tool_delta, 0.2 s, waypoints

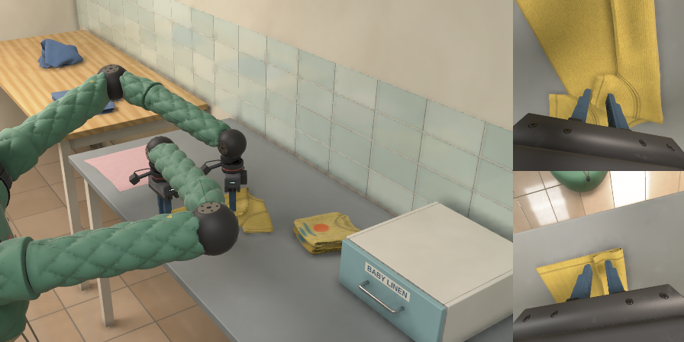R -270 977 1646, 0 100 0, -56 0 83, 24. L -67 977 1702, 0 100 0, -4 0 100, 29. Base. Camera 1020, 0 45 89, 100 -1 0

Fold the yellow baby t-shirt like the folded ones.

R500500506499500500500 L500500507500500500500 B500500500
